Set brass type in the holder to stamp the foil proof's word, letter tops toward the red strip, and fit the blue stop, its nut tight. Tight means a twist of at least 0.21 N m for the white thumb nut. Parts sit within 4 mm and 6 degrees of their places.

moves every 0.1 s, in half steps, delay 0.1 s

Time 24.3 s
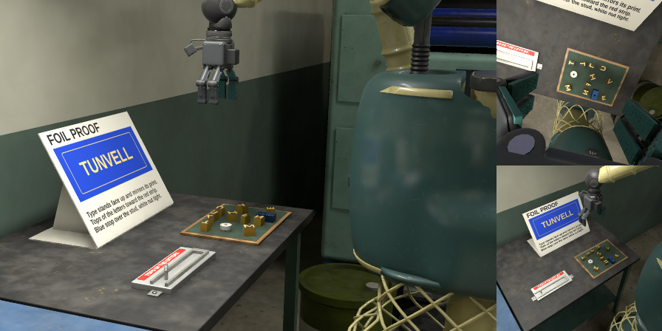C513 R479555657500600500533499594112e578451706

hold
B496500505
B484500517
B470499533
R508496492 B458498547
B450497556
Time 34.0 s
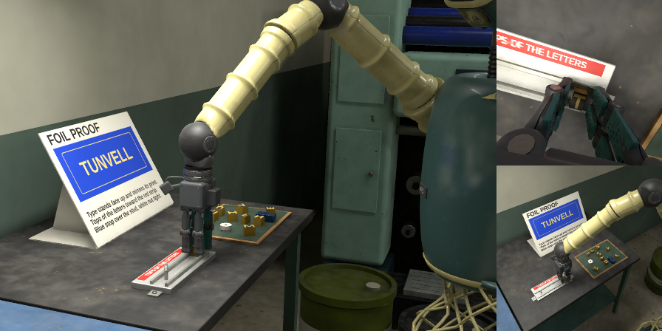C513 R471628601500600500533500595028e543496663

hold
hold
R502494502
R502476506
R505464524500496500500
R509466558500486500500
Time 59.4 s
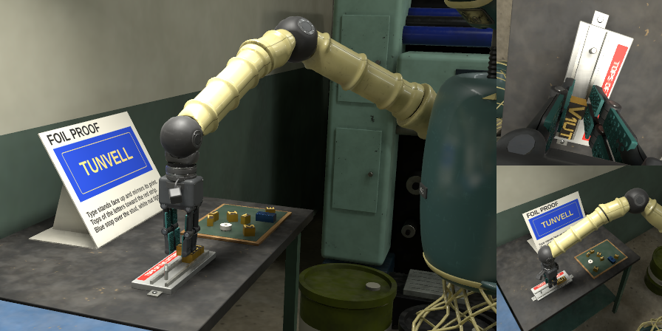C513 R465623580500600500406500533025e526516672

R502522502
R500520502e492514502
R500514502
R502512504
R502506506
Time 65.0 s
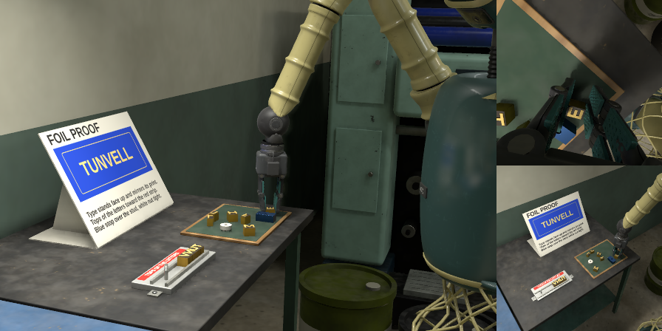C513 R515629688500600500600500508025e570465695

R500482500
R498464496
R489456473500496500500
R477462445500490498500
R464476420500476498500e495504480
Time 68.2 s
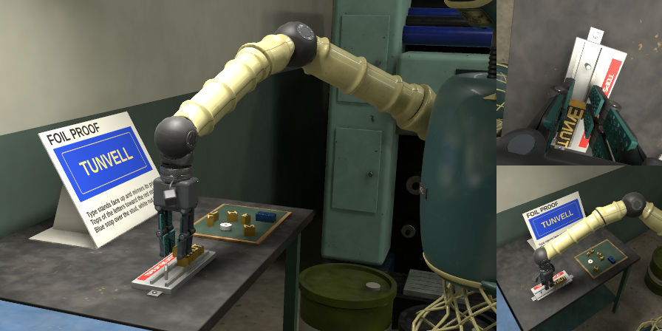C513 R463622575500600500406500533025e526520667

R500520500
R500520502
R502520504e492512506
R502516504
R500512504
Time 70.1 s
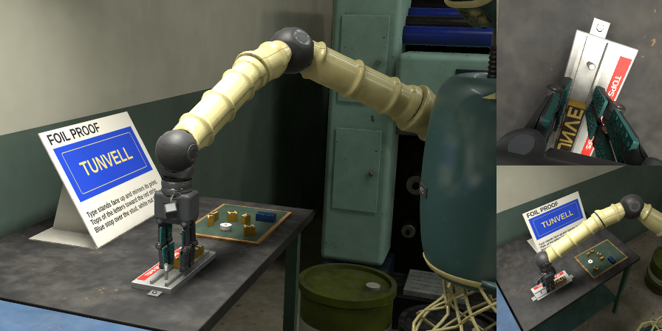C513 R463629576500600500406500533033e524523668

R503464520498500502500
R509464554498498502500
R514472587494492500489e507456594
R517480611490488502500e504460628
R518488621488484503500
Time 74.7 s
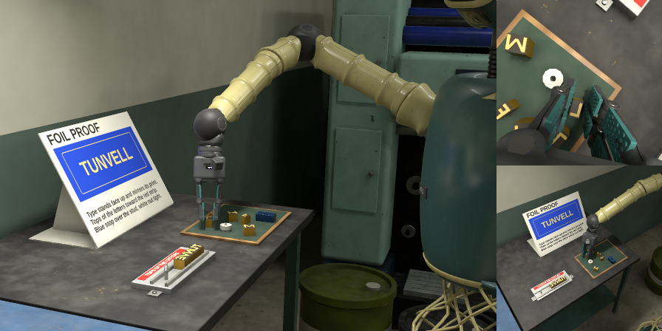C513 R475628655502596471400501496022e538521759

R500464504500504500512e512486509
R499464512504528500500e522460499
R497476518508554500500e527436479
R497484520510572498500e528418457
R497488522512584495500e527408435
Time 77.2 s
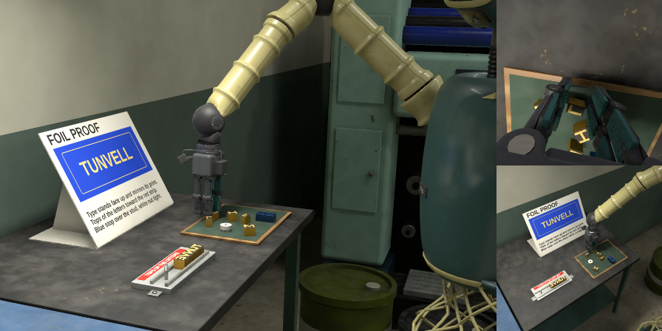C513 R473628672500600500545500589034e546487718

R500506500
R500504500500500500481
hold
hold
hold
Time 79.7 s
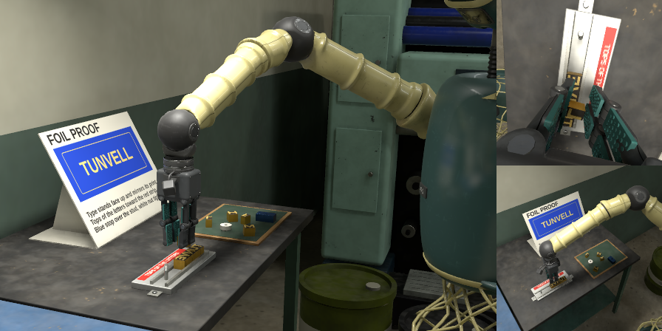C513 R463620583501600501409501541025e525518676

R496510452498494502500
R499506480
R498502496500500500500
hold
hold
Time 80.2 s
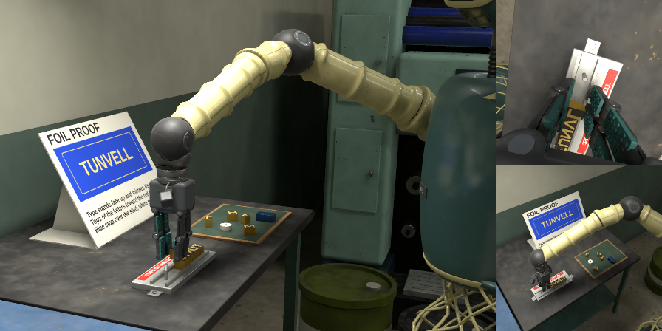C513 R461621571500600500405500533025e524524665

hold
hold
R502498502
hold
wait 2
R500506500
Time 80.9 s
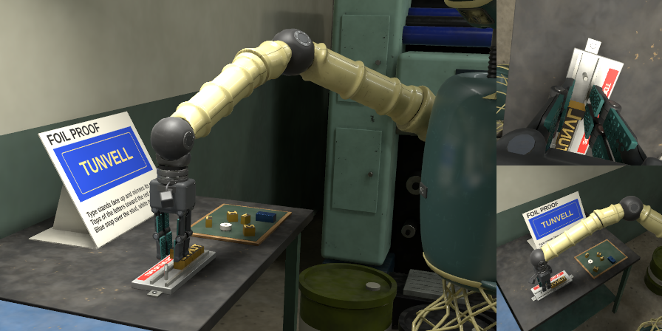C513 R461621571500600500406500533025e524524666

R500514500
R500522502
R500524502
R502520500
R502516500
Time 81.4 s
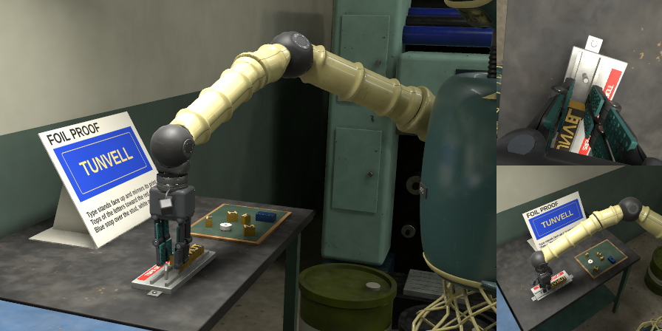C513 R461626571500600500406500533025e523526665

R502512504
R502506506e496504510
R502502504
R502500502500500500500
hold
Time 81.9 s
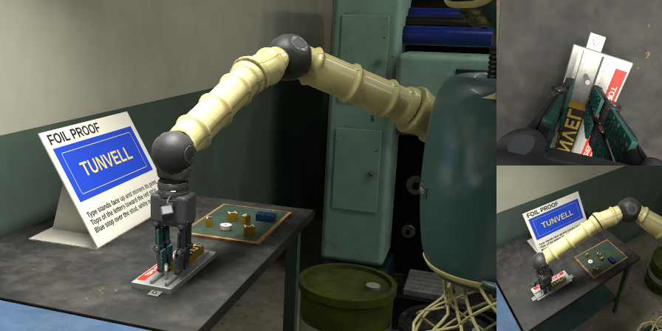C513 R462629572500600500405500533025e523527666

hold
R500498500
hold
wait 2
R500500502500500500515
R500500502500500500508
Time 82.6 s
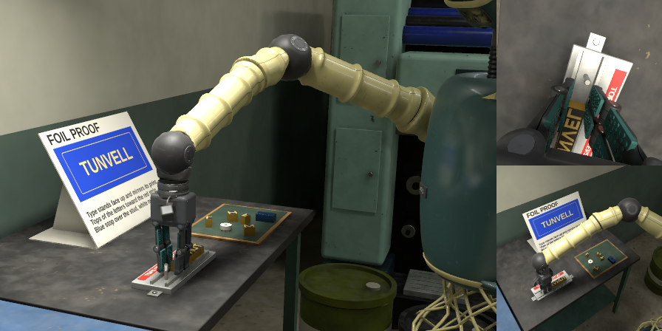C513 R462629572500600500405500533025e523527666

hold
hold
R502492500
R502474502
R503462516500498500500
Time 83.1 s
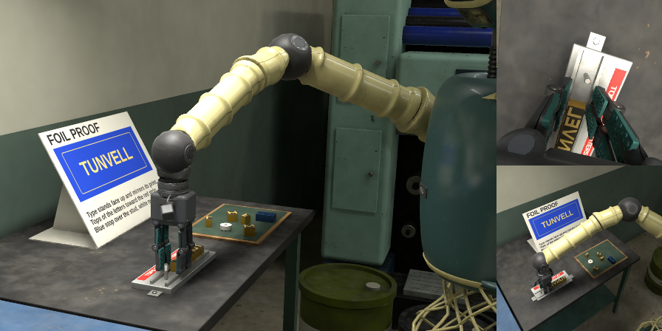C513 R462628572500600500405500533033e523527666

R510460546498490500500
R516468577496476502500e500460590
R519478601492452502500e494472624
R519488611490430500500e491492645
R521494613488416499500e489516655
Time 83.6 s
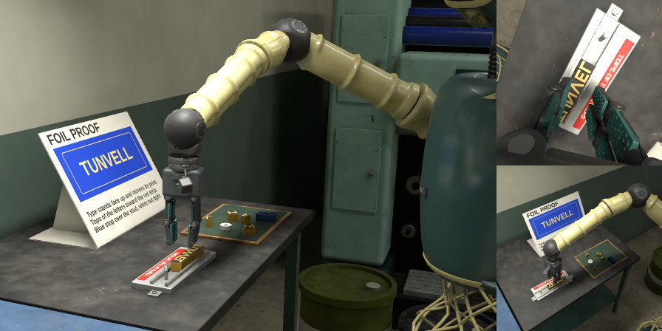C513 R465619590499600496400499506033e523518685

R521498613488410497500e491536655
R522498615488408495500e497546644
R523498613490408490500e502552630
R523498613491408488500e506556616
R524498615491408488500e509552600
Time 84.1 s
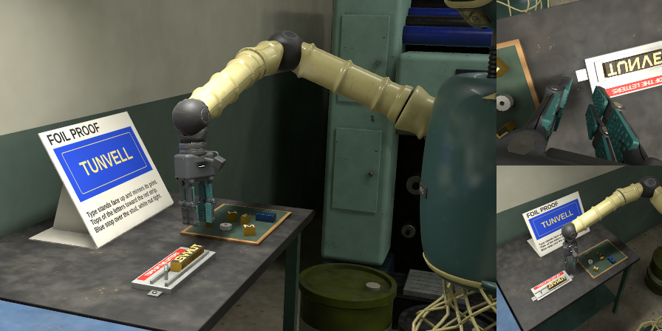C513 R471618621512599488430500428033e522526725

R524498615495408486500e512544584
R523500613497416486500e513536569
R521506607499434488500e517526563
R516514591502454492500e519520553
R511522562502476496500
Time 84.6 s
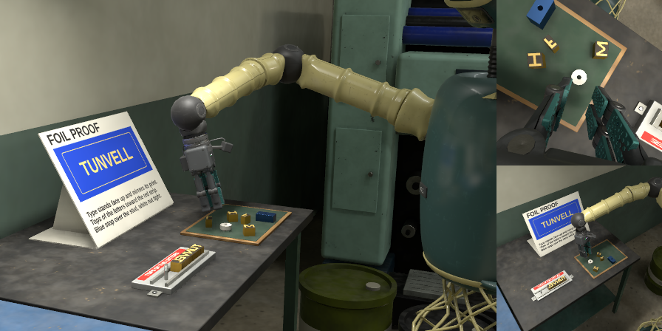C513 R477618652528596498497499400033e526537749

R508524532502492498500
R503514512
hold
hold
hold
hold
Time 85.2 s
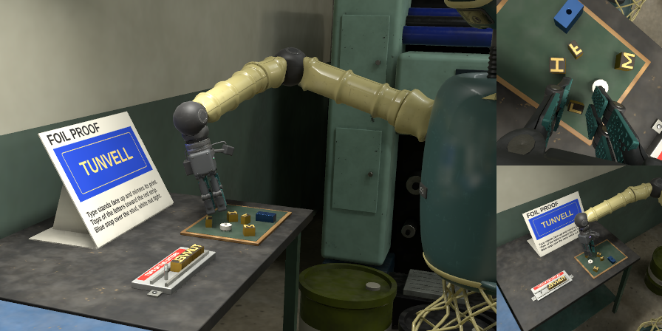C513 R479622659529596501503500400033e528539755

hold
R500500498
hold
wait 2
R502510498500498500500
R502518496
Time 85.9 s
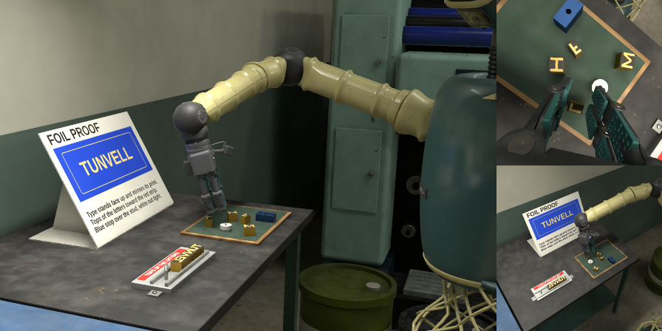C513 R478622658529596501504500400033e528539754

R502522498
R502518500
R502514500
R500512498
hold
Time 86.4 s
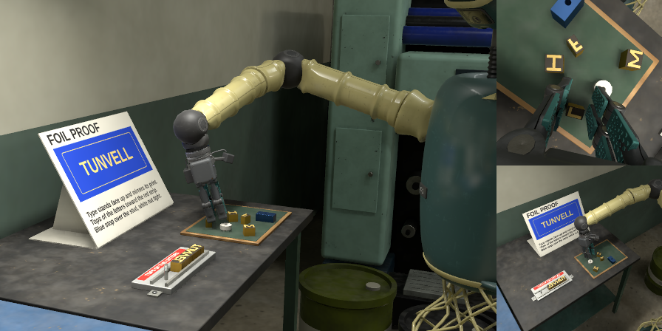C513 R479628658529596501504500400033e527541754

R500502500500500500482
R500500500
hold
hold
R500496500
R500480500e502496504
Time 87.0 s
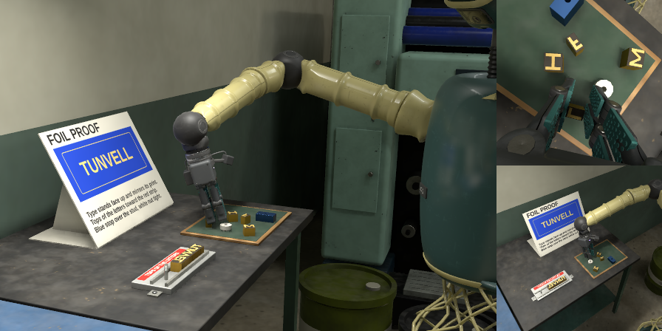C513 R479628658529596501504500400025e527541753

R500462494500502500500e504488502
R494456468500506500500e495482478
R489460436500514500500e484482453
R481476407502536500500e475486435
R479490387500560500500e472490427
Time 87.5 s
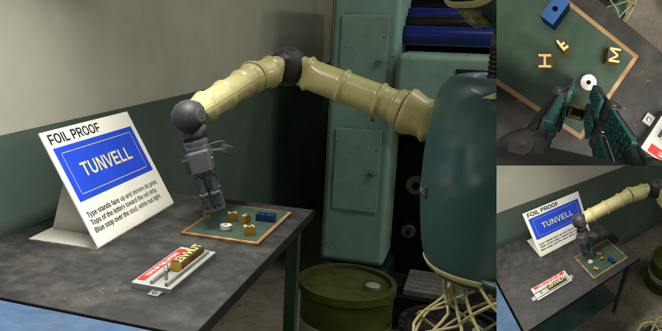C513 R477620651529596499499500400025e526538749

R478496381498576500500e479488433
R476498381498588500500e485482437
R474498379498594500500e489474434
R476498381498594502500e493466430
R476498381498596502500e498458420
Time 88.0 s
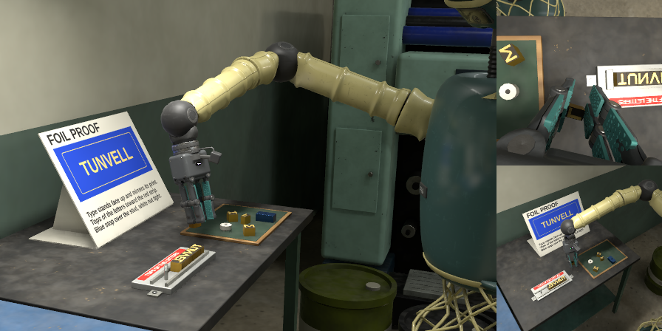C513 R471618619523596481432501426025e520533729

R476498381498596500500e503448404
R476498381498592502500e509442389
R476498383500588502500e516442375
R479500387500574502500e518458371
R477500397498554502500e514478379
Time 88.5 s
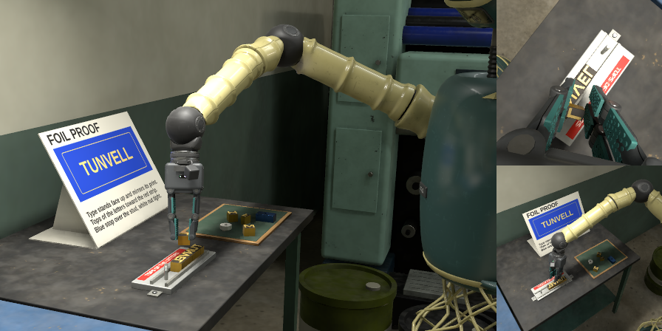C513 R464618586499596471400501506025e521520700

R482506421498530502500e510494409
R490510450500512502500e503508446
R495508478e499510476
R498502494498502500500e500502494
Re500498502
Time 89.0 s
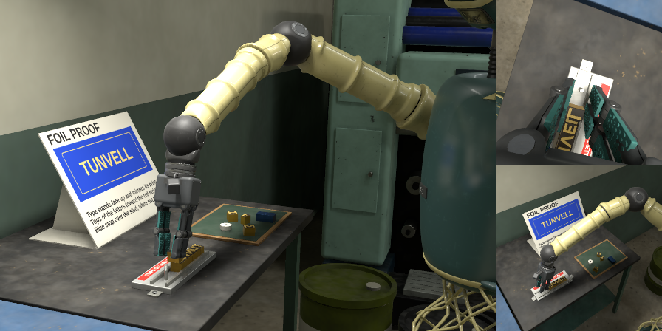C513 R461620567491596473405500532025e523519679

hold
hold
R500508502
R498516502
R498520500
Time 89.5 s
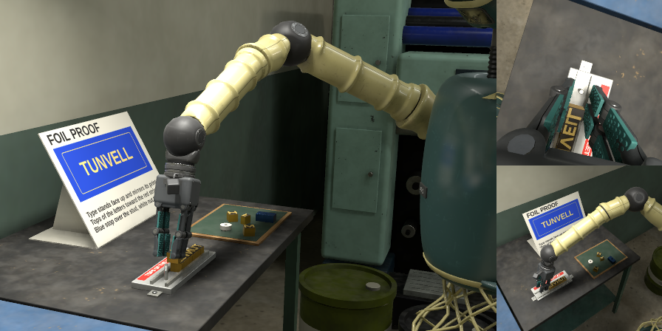C513 R461621567491596472405500533025e523519679

R500522500
R502520502
R502516502
R502512504
R504510504
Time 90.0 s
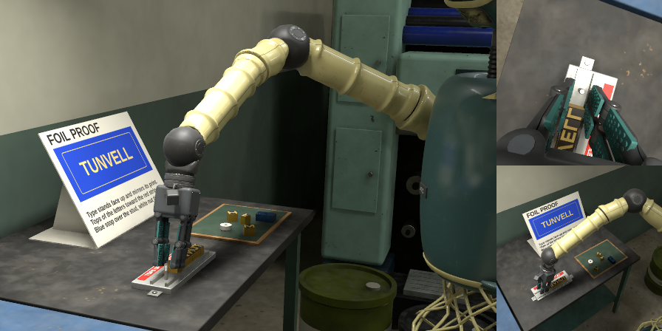C513 R460626568491596472405500533025e522522678

hold
hold
hold
R500500500500500500500
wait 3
R500500500500500500514
R500500500500500500508
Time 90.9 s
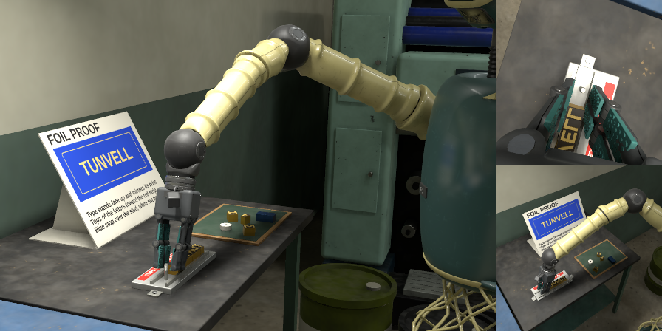C513 R460627568490596472405500532025e522522678

hold
hold
R502492500
R502476502
R509464514
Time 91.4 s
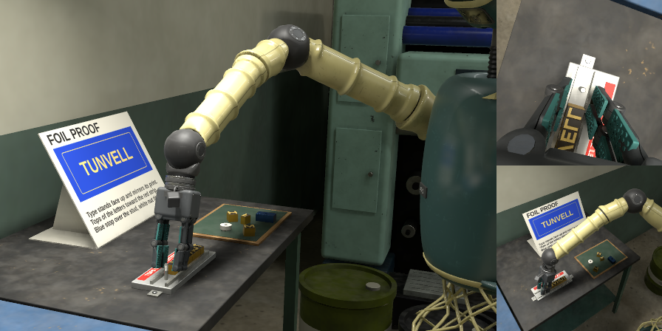C513 R461627568490596472405500532033e523521678

R522462541502496500500
R535468568504488500500
R546482590504476498500e509474594
R553494604506464498500e503490610
R555500609510452498500e503500610
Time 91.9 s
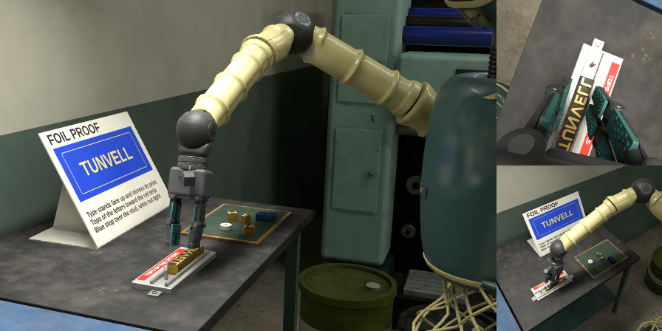C513 R468618582493596473403499523033e526512692

R555500607512444499500e505504602
R555500605512442499500e509506598
R555500607512442499500e512504592
R555502609514440501500e518502589
R553502608512442503500e524500585
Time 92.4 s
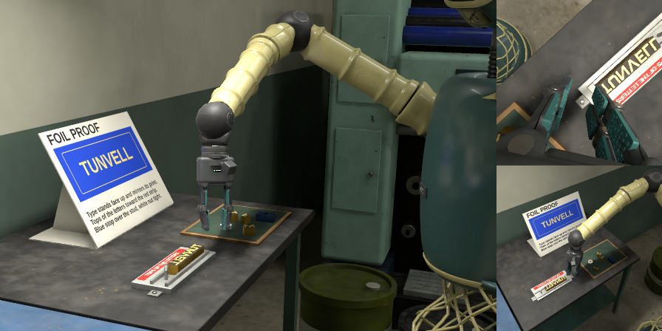C513 R483618612504598482404499473033e528512721

R555502607512442503500e528500587
R555500609512440505500e534498588
R553500610510440508500e540498588
R553502608510442508500e544500590
R555502607508446508500e550502592
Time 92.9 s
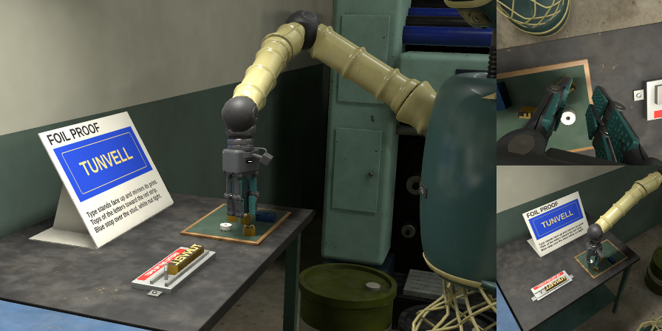C513 R497618642504600494433499426033e537511746

R553504606506452506500e557506593
R551510600506466504500e554512589
R542516584504478502500e548516576
R527524555502488502500e528516549
R515524527502496500500
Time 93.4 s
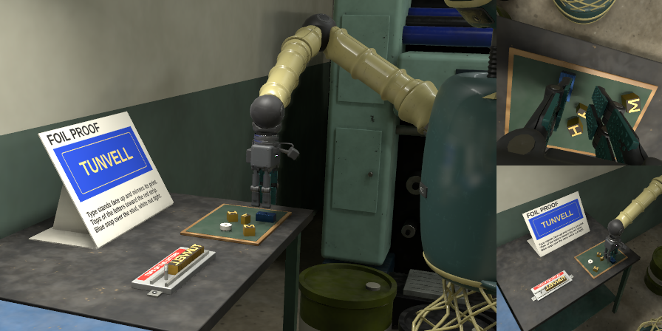C513 R511620669500600499465499406033e552514771

R506514510
hold
hold
hold
R498510500
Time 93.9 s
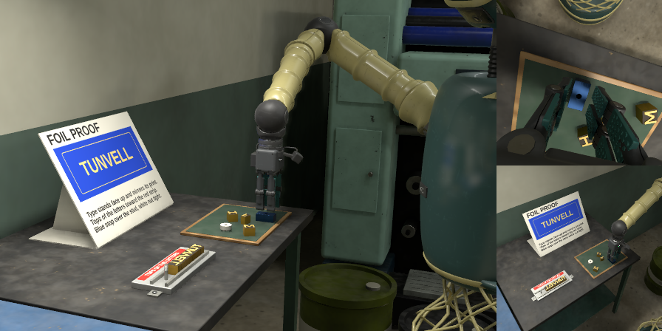C513 R513624673500600500467500406033e553515774

R498518500
R500522498
R500520498
R500516500
R500512500
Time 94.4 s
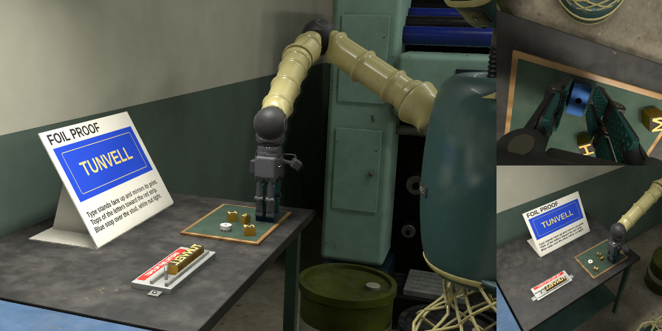C513 R513629673500600500467500406033e551517773

hold
R500502500500500500482
hold
hold
hold
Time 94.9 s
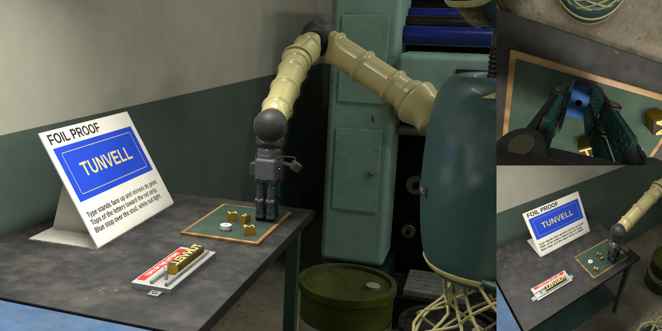C513 R513630673500600500467500406026e551517773

R500498498
R500480498e508496504
R498460494e512488503
R489452471500502500500e497480480
R473458441502506500500e473474447
R456474412502518500500e452476416
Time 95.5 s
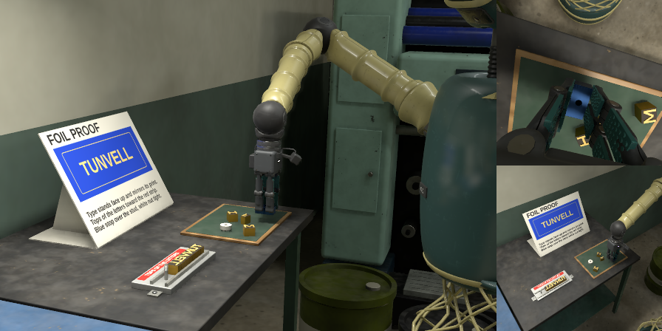C513 R512623670500600500466500406026e551515772

R449486394500530500500e443478399
R447492388498542500500e444480387
R444494387498552502500e450482382
R444496387498558502500e456486382
R444496387498560500500e462490380
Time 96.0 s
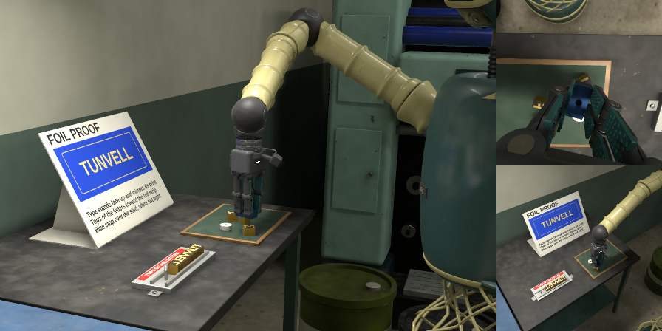C513 R498619643500600501438501421026e537509743

R445494389500558500500e468494381
R447494390500558502500e472498381
R447496390498560502500e478502383
R445496389498560502500e482506381
R443496389500558502500e486514379
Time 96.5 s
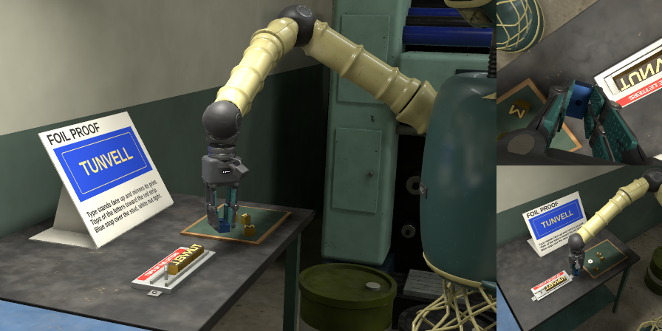C513 R483618612501600501406501467026e528508709

R445496389500558502500e490520378
R445496389498556502500e494526380
R445494393498552502500e498532384
R447496394500540502500e499544388
R451502404500526502500e497552398
